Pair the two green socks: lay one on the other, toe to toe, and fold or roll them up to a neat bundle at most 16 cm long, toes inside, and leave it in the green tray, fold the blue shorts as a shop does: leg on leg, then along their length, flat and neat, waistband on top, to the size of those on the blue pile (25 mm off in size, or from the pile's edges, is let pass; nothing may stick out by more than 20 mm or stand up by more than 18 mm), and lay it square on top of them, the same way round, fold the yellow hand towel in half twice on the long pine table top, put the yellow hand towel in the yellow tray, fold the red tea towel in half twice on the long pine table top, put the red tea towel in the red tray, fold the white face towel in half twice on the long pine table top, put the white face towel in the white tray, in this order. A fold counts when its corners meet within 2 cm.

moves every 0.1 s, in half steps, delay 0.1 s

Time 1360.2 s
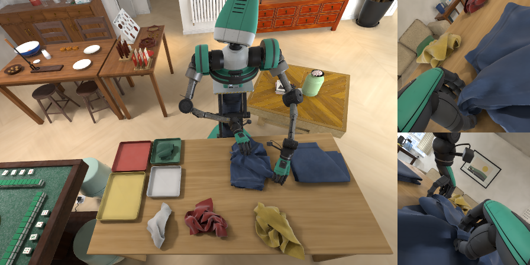C552 R555765415519577439523436426017t515528624i521558626m504562625r487562622l472561609e460718480 L588772376498600496544505590045t515489625i521429626m504430625r488429622l472410609e628715478

R501498497t500505500i500493499m500495500r500494500l500496500 Li500506500m500505500r500505500
R501498497t500506500i500494500m500495500r500494500l500496500 Lt501494500i500506500m500505500r500505500
Rt500507500i500494499m500494500r500494500l500496500 Lt501494500i500507500m500505500r500505500
R501498497t500507499i500493498m500494499r500494500l500496500 Lt501493500i500507500m500505500r500505500
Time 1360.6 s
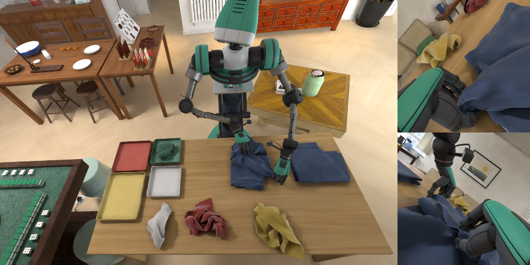C552 R555765415519577439523436426009t515531625i521554626m504556626r487556622l472556609e460718480 L588772376498600496544505590036t515487625i521436626m504436625r488436622l472410609e628715478

Rt500508499m500494499r500494499l500495500 Li500507500m500505500r500505500
Rt500504499m500494499r500494499l500495500 Lt500493500i500507500m500505500r500505500
R499500498i499498499m500494499 Lt500492500i500507500m500505500r500505500
Rt501509498i499496499m500498499 Li500508499m500505500r500506500
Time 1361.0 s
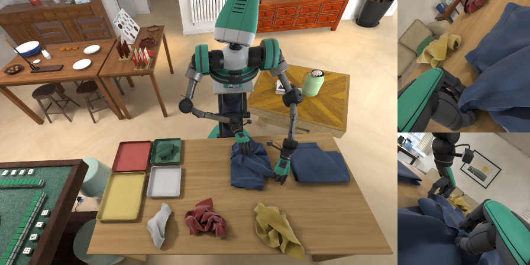C552 R555765414519577439523436426005t515532626i522552626m504551626r487549622l472550609e460717480 L588771376498600496544505590027t515484625i521444626m504442626r488441622l472410609e628715478

Rt502519495i499492497m500497498 Lt500491500i500508499m500505500r500506500
Rt503526491i498487495m500495496 Lt500491499i500507498m500505499r500506500
Rt503527490i498485494m501493496 Lt500490500m500506500r500506500
Lt500491499m500505500r500505500
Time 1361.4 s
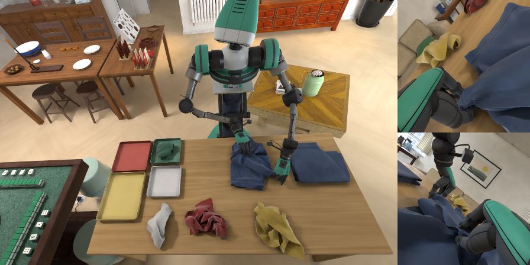C552 R555765414519577439523436426003t514534625i521552626m503551626r487548622l472549609e460717480 L588771376498600496544505590012t515478625i521453625m504448625r488448622l472410609e628715478

Lt500492499m500505500
Lt500490499
Rt503526490
hold
Lt500494499
Lt501486497i500504499m500504498
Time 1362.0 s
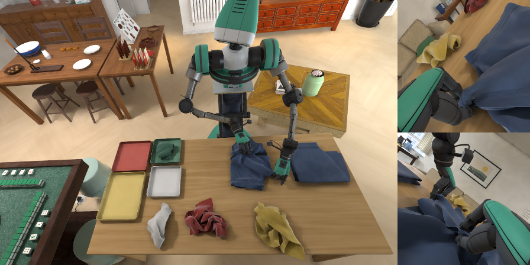C552 R555765414519577439523436426002t514534625i520552626m505551626r487548622l472549609e460717480 L588771376498600495544505590005t515473625i521454624m504452626r488453622l472410609e628715478

Lt502478494i499508497m500506497l501501500
R501500497 Lt502473491i499510495m501508496
Lt502475491
R499502498 Ll500501500
R499502498 Ll500502501
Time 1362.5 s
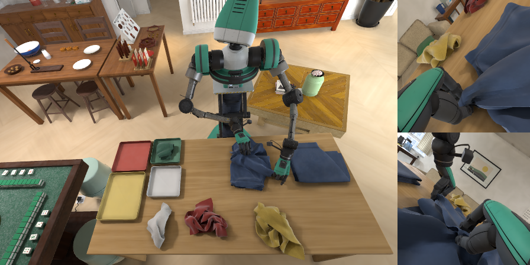C552 R555765414519577439523436426002t514534625i520552626m505551626r487548622l472549609e460717480 L588772376498600495544505590001t515470625i520455623m504453626r488453622l473411609e628715478

hold
hold
R497496499 L501500502l500499500
R495492498 L502496506498498501500
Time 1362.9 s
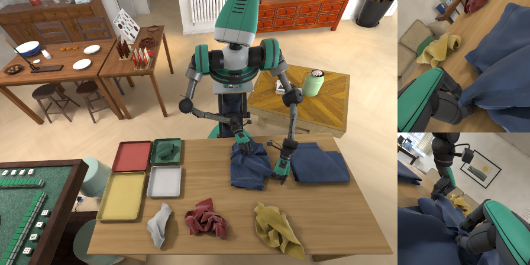C552 R555765414519577439523436426002t514534625i520552626m505551626r487548622l472549609e460717480 L588772376498600495544505590000t515470625i519455623m505454626r488453622l473412610e628715478

R490486497503502501500 L502486510496498501500e521498511
R487480499505504502500 L502476512494498502500
R482472498508504504500 L504468516493498505500
R480466497510504503500 L505464519493496505500
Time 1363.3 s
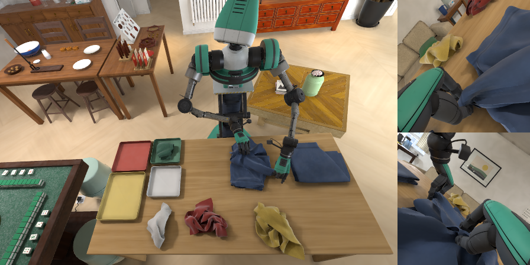C552 R553762414518578440522438425002t514534625i520551626m505551626r487548622l472549609e458716480 L589769377497600493543508590000t515470625i519455623m505454626r488453622l472412610e632715480

R478464498510504503500 L506460521493496503500
R478466498510504503500e478474491 L503462520493496503500
R480470497510502503500 L504466518493498505500
R482474496507502502500 L505472513495498504500
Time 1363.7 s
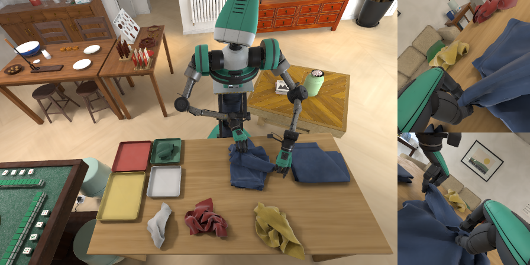C552 R548755413515583446521444420002t514534625i520551626m505551626r487549622l472549609e454712478 L589761381495599487540514591000t515470625i519455623m505454626r488453622l472412610e638715486

R489482498504502500500 L503482509
R491490499503502501500 L504488505498498501500
hold
R498498501
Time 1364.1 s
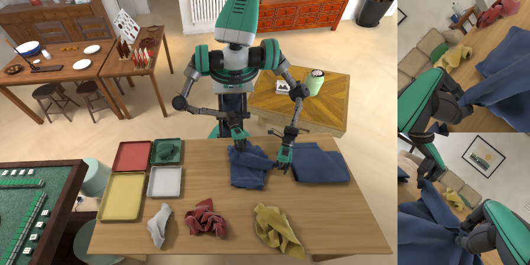C552 R546752413514585449521447418002t514534625i520551626m505551626r487549622l472549609e451709478 L590757384493598484538518591000t516470625i519455623m505454625r488453622l472412610e641715488

hold
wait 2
Rt503525491i499487495r501499500
R498500501496500500500t502516494i500495498m499500498r500505500l499506501
R496500501490502497500t501502498i501510501m499509499r500513500l499513501
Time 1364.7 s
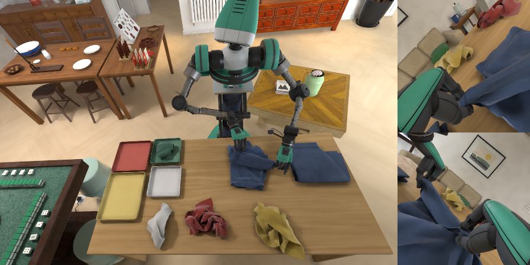C552 R546751413513585448521447418002t514534625i520551626m505552626r487549622l472549609e451709478 L590756384493598484538518591000t516470625i519455623m505454625r488453622l472412610e641715489

R496500500486502497500t501493499i501515500m499513499r500516500l500515500
R496498501483500496500t501492499i500517499m500513499r501513500
R496498501482498496500t501491500i500514498m500508500l500507500
R496498500482500496500t500497501i500505499l501505500
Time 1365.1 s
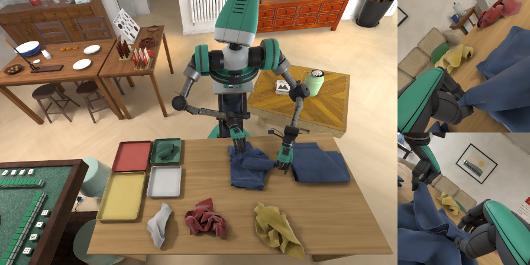C552 R545751412515578440519438424021t515529624i521564626m504565625r487565622l472564609e451711480 L590756383493598484538518591000t515470625i519455623m505454625r488453622l472412610e641715489

R497498497483500496500m500500501
R497498499490500495500t500501500
R498500501495500498500
Ri500499500
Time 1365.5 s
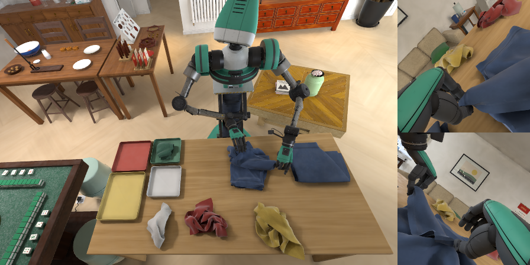C552 R544750412517572432517430430024t515527625i521567625m504566625r488567622l473568609e450713482 L590757383493598484538518591000t515470625i519455623m505454625r488453622l472412610e641715488

R500500500498500501500
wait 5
R501498502
hold
hold
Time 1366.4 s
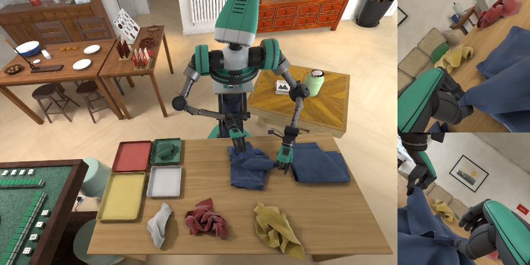C552 R544750412517571432517429431024t515528624i521566625m504566625r488567622l473569609e450713482 L590757383493598484538518591000t515470625i519455623m505454625r488453622l472412610e641715488

hold
R498498501t500494500i500506500m500506500r500506499l500506500 L500494504
R497498503t500490500i500510500m500510500r500510499l500510500 L498490507498500501500
R496496506502498499500e495490498 L498480511496500501500
R495494508 L497472516496500501500
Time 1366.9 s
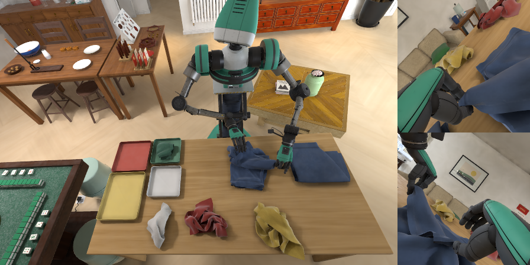C552 R544750412517571432517430431037t515521624i521573625m504573626r488573621l473576609e450713482 L590755384493598483538519591000t515470625i519455623m505454625r488453622l472412610e641714489

R493492511503498501500 L497464520494500502500
R492492514503496503500 L496460525493498503500
R492490512503496501500 L495456526493498503500
R492490512503496501500 L495454526493498503500
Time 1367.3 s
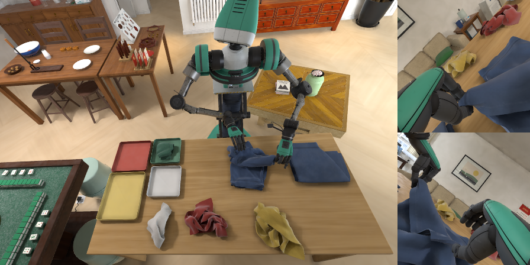C552 R542748415518573434520431430043t515518624i521576625m504576626r488576621l473578609e448711482 L589747389491597478537524590000t515470625i519455623m505454625r488453622l472412610e645713493

R491490510504496500500 L493454526493500505500
R492490512 L495454527493500503500
R492490512503498501500 L495456527493498503500
R492490512503496501500 L496456525493498503500
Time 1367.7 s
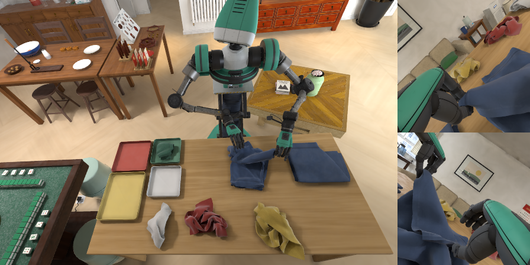C552 R541746417520574436521433429044t515518624i521576625m504576626r488576621l473578609e444709484 L588738394490596472535529589000t515470625i519455623m505454625r488453622l472412610e649712497

R492490512504496500500 L496456525493500503500
R490492512504496500500 L496456523493500505500
R493492511 L497462520495498504500
R495494508503498501500 L496468518496498501500
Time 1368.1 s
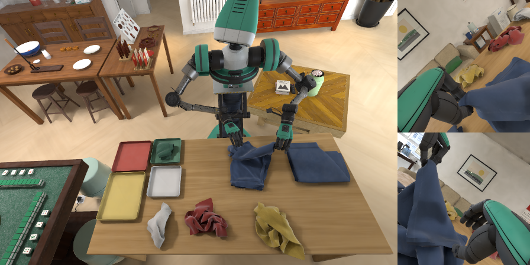C552 R539745420521576438524435428044t515518624i521576625m504576626r488576621l473578609e441706485 L587728399487594467534535587000t515470625i519455623m505454625r488453622l472412610e653710501

R496496506 L499476513496500501500
R497496503 L498486507
L499494503
hold
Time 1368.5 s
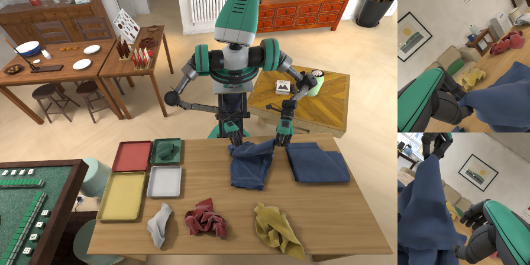C552 R538744421521577439525436428044t515518624i521576625m504576626r488576621l473578609e439705486 L587724401487593465533537587000t515470625i519455623m505454625r488453622l472412610e655708503

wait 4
R503500501500498500500 L498496501498500501500
R506500504 L498492501
R512502510497498499500 L498486501498500501500
R521504516496496500500 L496482501496500501500
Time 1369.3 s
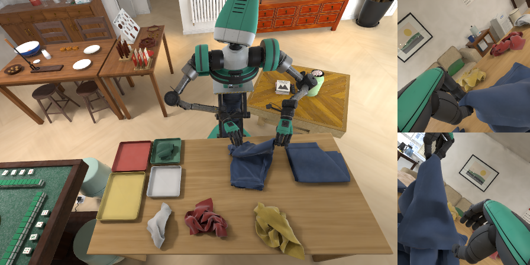C552 R539744421521577439525436428044t515518624i521576625m504576626r488576621l473578609e439705486 L586724401486592465533538586000t515470625i519455623m505454625r488453622l472412610e655708502

R528506517495494498500e514510493 L496476501494500502500
R531506520495494498500 L496472501493500503500
R534506522495494498500 L494470502493500503500
R534506522495494498500 L494472502493500503500
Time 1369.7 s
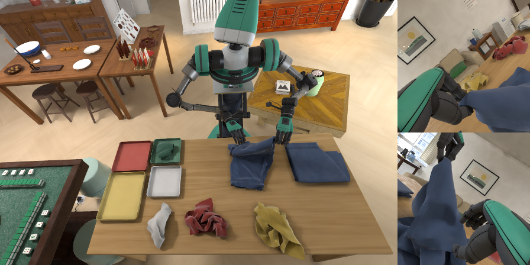C552 R544745425525574438527433431044t515518624i521576625m504576626r488576621l473578609e442708485 L586719401485591461532542585000t515470625i519455623m505454625r488453622l472412610e655708502

R529504519495494498500 L496474501494500502500
R523504515495496498500 L496480501494500502500
R517504511 L496486501
R511502507 L496492501
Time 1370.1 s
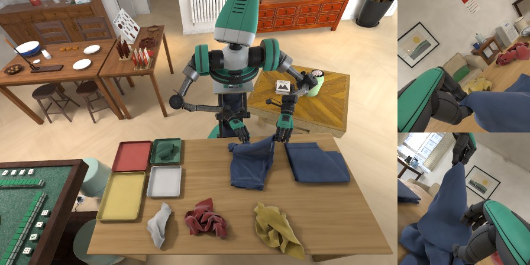C552 R550746428528571436528430435044t515518624i521576625m504576626r488576621l473578609e446712485 L585713401484589457532546583000t515470625i519455623m505454625r488453622l472412610e655708502

R503500503500498500500 L497494499
hold
hold
hold
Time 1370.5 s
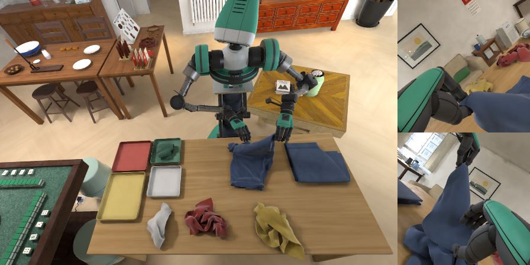C552 R552746429529571436529430435044t515518624i521576625m504576626r488576621l473578609e447712485 L584712401483588456531547583000t515470625i519455623m505454625r488453622l472412610e655708502

hold
hold
hold
hold
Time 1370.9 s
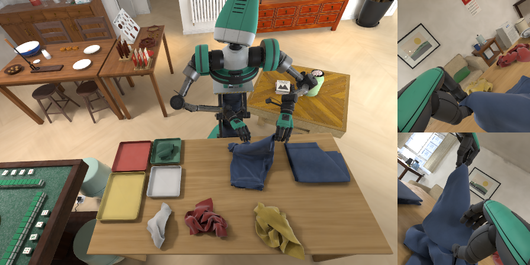C552 R552746429529571436529430435044t515518624i521576625m504576626r488576621l473578609e447712485 L584712401483588456531547583000t515470625i519455623m505454625r488453622l472412610e655708502

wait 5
R499498498 L502502495
R499496496503502501500 L502506489
R497494491508502504500 L502512478502500499500
R497492486510502505500 L505518468
